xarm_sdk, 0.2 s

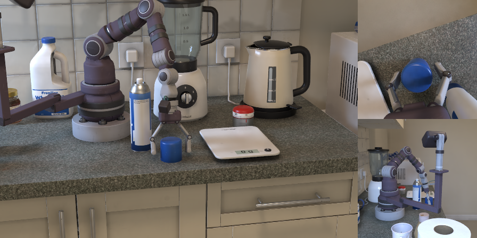R 284 -58 23, 16 -18 -97, -73 -68 0, 75. Camera 1094 -1198 571, -54 78 -31, 82 57 -1
arm.set_servo_cartesian([283.7, -58.1, 22.7, 179.9, -14.0, -46.9])
arm.set_gripper_position(694)

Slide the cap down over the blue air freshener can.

arm.set_servo_cartesian([282.8, -58.4, 22.6, 179.8, -13.9, -46.9])
arm.set_gripper_position(324)
